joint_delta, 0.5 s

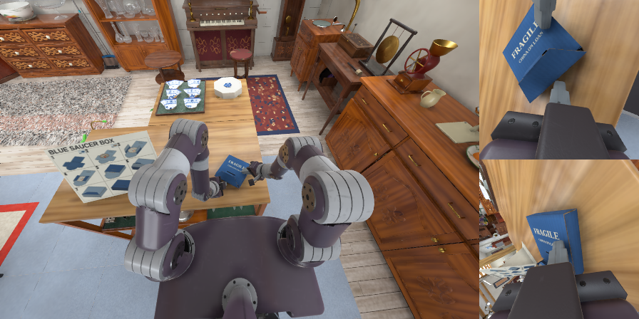R joints 1 17 85 66 114 41 -75, 443 -66 47, 44 58 -68, -40 -55 -73, 0. L joints -17 45 36 118 -12 -55 -62, 380 52 31, 50 -33 -80, -86 -10 -49, 0. Torso joints 770. Base. Camera 11 -5 814, 55 -4 -83, -8 -100 0

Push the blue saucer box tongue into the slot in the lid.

R496510498495500494503501 L510516548475490392286501 B500500500
